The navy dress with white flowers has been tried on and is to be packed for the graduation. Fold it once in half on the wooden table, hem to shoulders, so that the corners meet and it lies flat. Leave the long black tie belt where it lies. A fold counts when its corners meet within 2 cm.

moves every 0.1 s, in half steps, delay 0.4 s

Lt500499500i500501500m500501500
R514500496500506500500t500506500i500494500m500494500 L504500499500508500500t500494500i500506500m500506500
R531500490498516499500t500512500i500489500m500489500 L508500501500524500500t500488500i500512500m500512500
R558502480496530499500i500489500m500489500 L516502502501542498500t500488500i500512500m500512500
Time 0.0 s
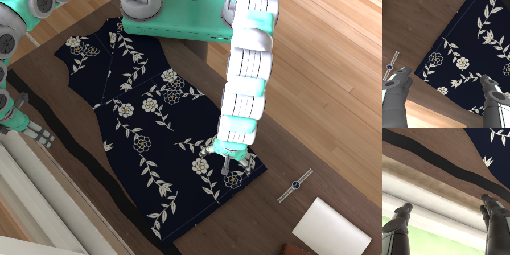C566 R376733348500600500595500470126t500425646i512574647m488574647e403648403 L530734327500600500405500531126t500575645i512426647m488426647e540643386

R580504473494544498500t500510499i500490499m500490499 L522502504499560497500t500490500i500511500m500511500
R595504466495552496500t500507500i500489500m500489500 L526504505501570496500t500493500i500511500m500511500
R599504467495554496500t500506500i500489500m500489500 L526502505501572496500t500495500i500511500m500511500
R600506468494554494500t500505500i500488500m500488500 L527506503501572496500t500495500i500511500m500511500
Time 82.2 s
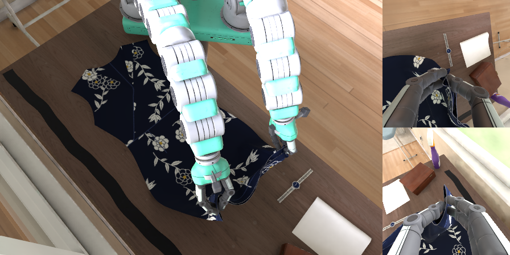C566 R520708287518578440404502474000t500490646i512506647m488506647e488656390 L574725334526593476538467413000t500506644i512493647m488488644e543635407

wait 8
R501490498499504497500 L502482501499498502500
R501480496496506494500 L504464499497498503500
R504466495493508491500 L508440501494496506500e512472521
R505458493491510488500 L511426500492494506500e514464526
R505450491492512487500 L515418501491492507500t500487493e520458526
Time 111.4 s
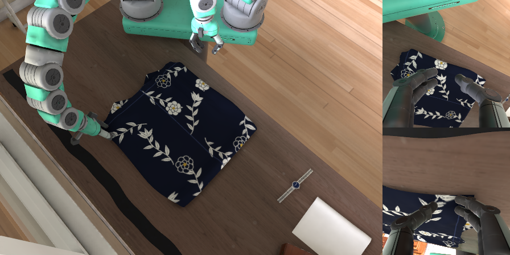C566 R427775370537591518425518564032t500475645i512524646m488524647e409667402 L520729430513599497591487461033t500525646i512476647m488476646e562625447

R500486500
R498470506497500501500
R490446518489500507500
R482432532478502514500e495408575
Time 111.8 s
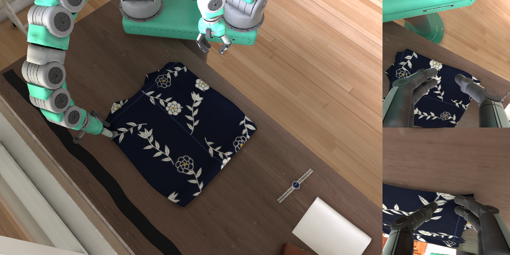C566 R428775371537591518425517564031t500475645i512523646m488524647e409667403 L525728429513599498592487463033t500525646i512476647m488476646e566625448

R477434543471504517500
R472450550470504519500
R473462548471504517500
R476470545473504516500
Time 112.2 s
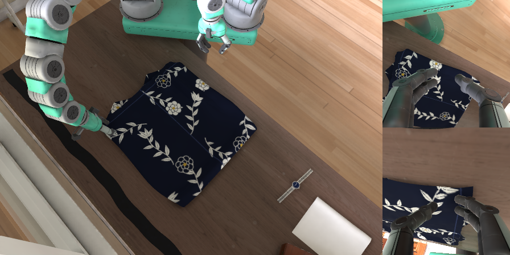C566 R428769372535592515425518563032t500475645i512524647m488524647e409661407 L525728429513599499592487463033t500525646i512476647m488476646e566625448

R480476538476504513500
R484482528481502510500
R488490515489500507500
R495496507
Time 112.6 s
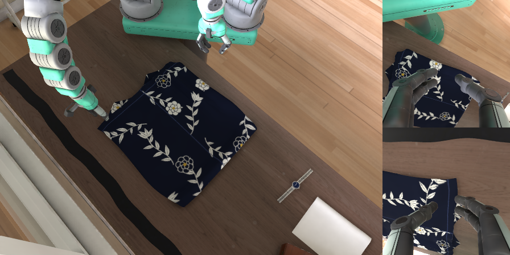C566 R422758381522597494424521561032t500475645i512524647m488524647e409643427 L525728429513599499592487463033t500525646i512476647m488476646e566625448

hold
hold
hold
hold
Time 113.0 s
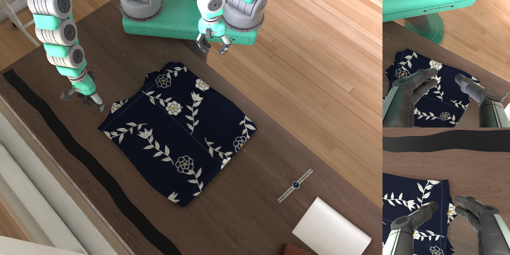C566 R419754386514597481423523559032t500475645i512524647m488524647e410637439 L525728429513599499592487463033t500525646i512476647m488476646e566625448

hold
hold
hold
hold
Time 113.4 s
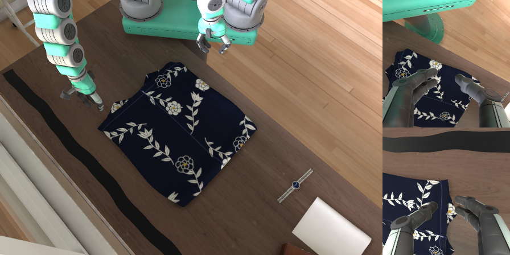C566 R418754386514597481423523559032t500475645i512524647m488524647e410637439 L525728429514599498592487463033t500525646i512476647m488476646e566625448

hold
hold
hold
hold
